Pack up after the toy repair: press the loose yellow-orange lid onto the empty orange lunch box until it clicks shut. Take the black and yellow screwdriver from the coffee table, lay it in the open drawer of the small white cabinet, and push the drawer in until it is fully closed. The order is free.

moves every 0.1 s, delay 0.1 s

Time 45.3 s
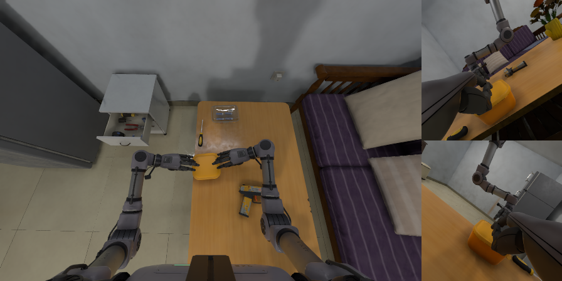C569 R522690292455588487413453486024t528582592i526608624m505635617r484607622l460602603e559651226 L462690287547588494412547500024t528418593i526393624m505366617r484394622l460398603e421650214 E500569

hold
hold
R503496505502504498500 L494497499495496504500
R505491510504508496500 L488493497489491509500
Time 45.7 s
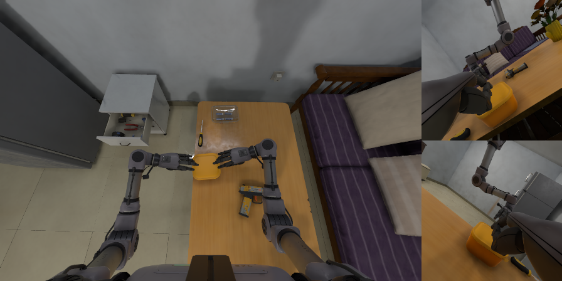C569 R522688292455588486413453486024t528582592i526608624m505635617r484606622l460602603e560651226 L462688287547588494412547500024t528418593i526393624m505366617r484394622l460398603e420649213 E500569

R509486514506513494500 L480490495483486514500
R511483517506516493500 L477489494480482517500
R514480520507519493500 L474490495479478518500
R514478521508519494500 L474493495479476517500
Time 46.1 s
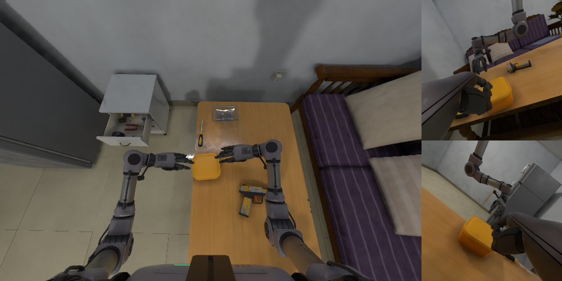C569 R526683298461592500408461498024t528582592i526608624m505635617r484606622l460602603e562651222 L454684285533593482407528475024t528418593i526393624m505366617r484394622l460398603e415648210 E500569

R514477521508519495500 L474495495481475516500
R515475522508520496500 L473496495482474516500
R516474522508520498500 L473497496483473515500
R516473521508520500500 L474497496485472515500
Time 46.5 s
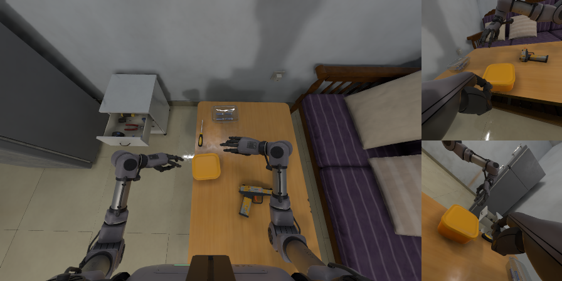C569 R531675306469594517407466517024t528582592i526608624m505635617r484606622l460602603e565651218 L444682282521592467417499444024t528418593i526393624m505366617r484394622l460398603e409646206 E500569

R516472521508519501500 L474498496487470514500
R516470521509519502500 L474499496488469514500
R516469520510518503500 L473500496490469513500
R516468519510517504500 L473499497492469512500
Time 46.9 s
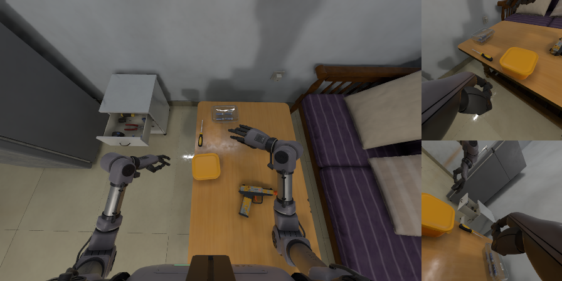C569 R539663316476591535416463539024t528582592i526608624m505635617r484606622l460602603e568651215 L433681280519588456450470419024t528418593i526393624m505366617r484394622l460398603e404644202 E500569

R516467518510517505500 L472500497494467512500
R515467517510516506500 L472500498495467512500
R515467516510515507500 L472500497497467511500
R515466515510514507500 L471500497499466511500
